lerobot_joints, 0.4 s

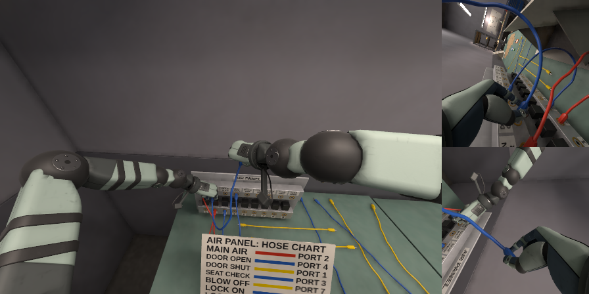R joints 148 27 67 119 44 6 -68, 494 -17 1303, 63 -15 -76, 39 91 14, 3, tips 13 28 104, 13 50 105, 6 38 52, -8 36 47. L joints 120 30 29 100 -8 -18 -105, 532 88 1044, 30 -13 -94, 0 99 -14, 4, tips 14 -26 105, 14 -48 106, 5 -38 53, -8 -36 47. Torso joints 847. Base. Camera 143 10 1598, 81 9 -58, 11 -99 0
{"right_j1.pos": 148.2, "right_j2.pos": 27.1, "right_j3.pos": 67.2, "right_j4.pos": 118.7, "right_j5.pos": 44.3, "right_j6.pos": 6.3, "right_j7.pos": -68.1, "right_grip.pos": 4, "right_thumb_x.pos": 13.4, "right_thumb_y.pos": 28.3, "right_thumb_z.pos": 104.2, "right_index_x.pos": 13.5, "right_index_y.pos": 49.6, "right_index_z.pos": 105.1, "right_middle_x.pos": 5.7, "right_middle_y.pos": 38.0, "right_middle_z.pos": 52.3, "right_ring_x.pos": -8.3, "right_ring_y.pos": 36.1, "right_ring_z.pos": 46.6, "left_j1.pos": 120.2, "left_j2.pos": 30.1, "left_j3.pos": 29.2, "left_j4.pos": 99.7, "left_j5.pos": -8.0, "left_j6.pos": -18.0, "left_j7.pos": -104.6, "left_grip.pos": 5, "left_thumb_x.pos": 13.8, "left_thumb_y.pos": -26.4, "left_thumb_z.pos": 105.0, "left_index_x.pos": 13.9, "left_index_y.pos": -47.6, "left_index_z.pos": 105.6, "left_middle_x.pos": 5.0, "left_middle_y.pos": -37.8, "left_middle_z.pos": 53.0, "left_ring_x.pos": -8.3, "left_ring_y.pos": -35.9, "left_ring_z.pos": 47.2, "t1.pos": 847.5, "forward.pos": 0.0, "left.pos": 0.0, "turn_left.pos": 0.0}

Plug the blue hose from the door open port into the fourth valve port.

{"right_j1.pos": 147.8, "right_j2.pos": 26.2, "right_j3.pos": 67.4, "right_j4.pos": 118.3, "right_j5.pos": 43.3, "right_j6.pos": 6.6, "right_j7.pos": -68.8, "right_grip.pos": 0, "right_thumb_x.pos": 14.8, "right_thumb_y.pos": 38.4, "right_thumb_z.pos": 101.1, "right_index_x.pos": 15.2, "right_index_y.pos": 39.2, "right_index_z.pos": 101.4, "right_middle_x.pos": 5.7, "right_middle_y.pos": 38.0, "right_middle_z.pos": 52.3, "right_ring_x.pos": -8.2, "right_ring_y.pos": 36.1, "right_ring_z.pos": 46.5, "left_j1.pos": 117.6, "left_j2.pos": 29.3, "left_j3.pos": 29.1, "left_j4.pos": 98.0, "left_j5.pos": -9.2, "left_j6.pos": -17.0, "left_j7.pos": -105.6, "left_grip.pos": 0, "left_thumb_x.pos": 14.5, "left_thumb_y.pos": -38.6, "left_thumb_z.pos": 101.7, "left_index_x.pos": 15.7, "left_index_y.pos": -35.4, "left_index_z.pos": 100.9, "left_middle_x.pos": 5.0, "left_middle_y.pos": -37.8, "left_middle_z.pos": 53.0, "left_ring_x.pos": -8.2, "left_ring_y.pos": -35.2, "left_ring_z.pos": 47.8, "t1.pos": 847.5, "forward.pos": 0.0, "left.pos": 0.0, "turn_left.pos": 0.0}
